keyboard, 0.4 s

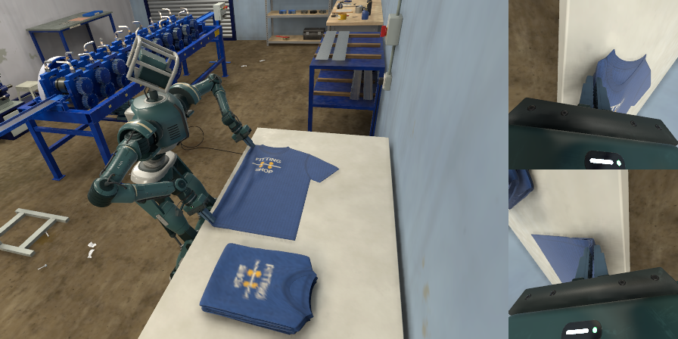R -254 992 1034, 59 79 -17, -76 61 22, 5. L -79 996 1636, 59 79 -15, 76 -61 -22, 4. Base. Camera 1817, -4 58 81, 100 7 0

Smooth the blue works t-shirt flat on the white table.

R> d8 r6 s2 z23 L> d8 r6 s2 z24
